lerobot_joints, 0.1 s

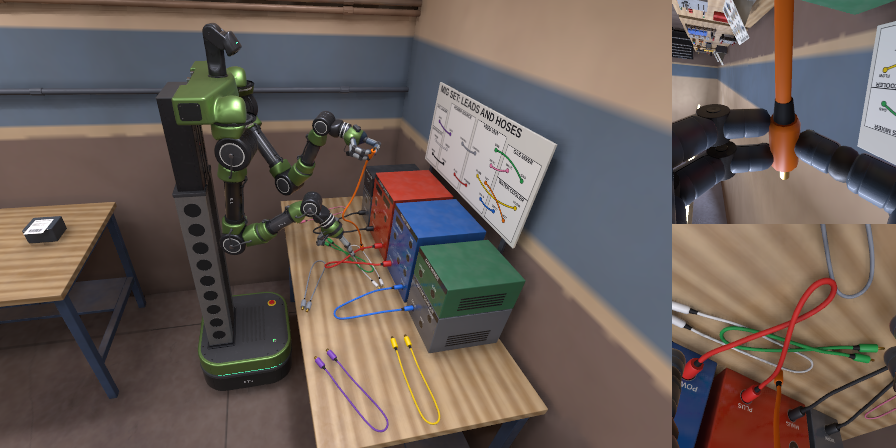R joints 14 -13 140 -4 -84 -148, 422 -275 182, 20 24 -95, -76 65 0, 126, tips 0 -75 146, 12 74 146, -12 74 147. L joints -43 38 118 -15 -79 -94, 541 -255 561, 34 -90 -26, 93 36 0, 11, tips 0 14 128, 12 -16 131, -12 -13 130. Torso joints 631. Base. Camera 159 -1371 1061, 19 80 -56, 98 -20 4
{"right_j1.pos": 14.1, "right_j2.pos": -13.1, "right_j3.pos": 140.1, "right_j4.pos": -4.1, "right_j5.pos": -83.9, "right_j6.pos": -148.2, "right_grip.pos": 100, "right_thumb_x.pos": 0.0, "right_thumb_y.pos": -75.5, "right_thumb_z.pos": 145.5, "right_index_x.pos": 11.5, "right_index_y.pos": 74.4, "right_index_z.pos": 146.5, "right_middle_x.pos": -11.5, "right_middle_y.pos": 73.8, "right_middle_z.pos": 146.5, "left_j1.pos": -43.3, "left_j2.pos": 38.3, "left_j3.pos": 118.0, "left_j4.pos": -15.2, "left_j5.pos": -78.6, "left_j6.pos": -93.7, "left_grip.pos": 9, "left_thumb_x.pos": 0.0, "left_thumb_y.pos": 14.5, "left_thumb_z.pos": 128.5, "left_index_x.pos": 11.5, "left_index_y.pos": -15.7, "left_index_z.pos": 130.6, "left_middle_x.pos": -11.5, "left_middle_y.pos": -12.6, "left_middle_z.pos": 130.2, "t1.pos": 631.0, "forward.pos": 0.0, "left.pos": 0.0, "turn_left.pos": 0.0}

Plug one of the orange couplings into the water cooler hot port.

{"right_j1.pos": 14.1, "right_j2.pos": -13.1, "right_j3.pos": 140.1, "right_j4.pos": -4.0, "right_j5.pos": -83.9, "right_j6.pos": -148.2, "right_grip.pos": 100, "right_thumb_x.pos": 0.0, "right_thumb_y.pos": -75.4, "right_thumb_z.pos": 145.6, "right_index_x.pos": 11.5, "right_index_y.pos": 74.3, "right_index_z.pos": 146.5, "right_middle_x.pos": -11.5, "right_middle_y.pos": 73.7, "right_middle_z.pos": 146.6, "left_j1.pos": -47.8, "left_j2.pos": 44.1, "left_j3.pos": 113.7, "left_j4.pos": -23.8, "left_j5.pos": -77.4, "left_j6.pos": -87.7, "left_grip.pos": 0, "left_thumb_x.pos": 0.0, "left_thumb_y.pos": 4.6, "left_thumb_z.pos": 123.1, "left_index_x.pos": 11.5, "left_index_y.pos": -7.7, "left_index_z.pos": 126.8, "left_middle_x.pos": -11.5, "left_middle_y.pos": -5.7, "left_middle_z.pos": 127.0, "t1.pos": 631.0, "forward.pos": 0.0, "left.pos": 0.0, "turn_left.pos": 0.0}
